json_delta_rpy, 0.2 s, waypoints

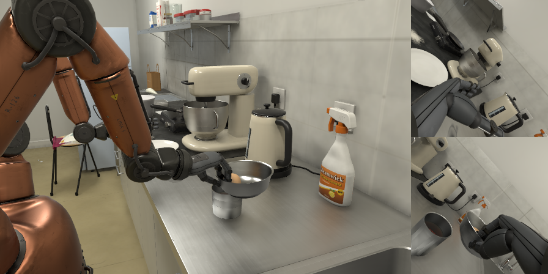R 522 -90 139, 55 10 -83, 83 7 56, 0, tips 14 31 104, 18 42 105, 3 41 103, -10 40 102. L 446 348 193, 81 -56 17, -59 -78 23, 81, tips 13 10 103, 18 -89 104, 3 -89 105, -11 -90 102. Camera 241 -727 456, 34 89 -29, 93 -36 -1

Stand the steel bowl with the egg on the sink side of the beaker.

{"right": {"position": {"x": -5.3, "y": -41.7, "z": -14.4}, "rotation": {"roll": 0.0, "pitch": 0.0, "yaw": -1.5}, "grip": 0.01, "thumb": {"thumb_x": -2.3, "thumb_y": 26.4, "thumb_z": -13.8}, "index": {"index_x": -1.9, "index_y": -18.4, "index_z": -9.0}, "middle": {"middle_x": 0.8, "middle_y": -3.6, "middle_z": -2.5}, "ring": {"ring_x": 0.6, "ring_y": -4.0, "ring_z": -2.0}}, "left": {"position": {"x": 0.0, "y": 0.1, "z": 0.0}}}
